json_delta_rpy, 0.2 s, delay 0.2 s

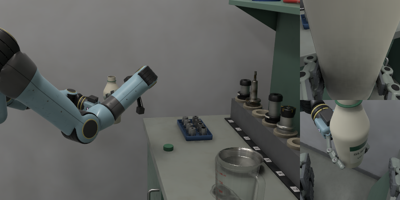R 619 -97 160, 25 79 -56, 95 -30 0, 104. L 646 -49 68, 31 -92 -26, -95 -32 0, 68. Camera -439 -1082 599, 75 59 -29, 62 -79 0

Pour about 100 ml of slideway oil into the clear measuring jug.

{"right": {"position": {"x": 6.5, "y": 21.6, "z": -7.8}}, "left": {"grip": 0.56}}
